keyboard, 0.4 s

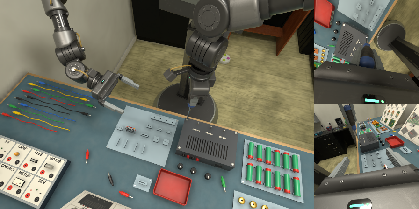R -114 555 371, 89 26 -39, -40 0 -92, 110. L 110 495 330, 0 100 0, 4 0 100, 29. Base. Camera 719, -1 85 53, 100 2 0

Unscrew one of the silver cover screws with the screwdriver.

L> r1 s1 e42 x29
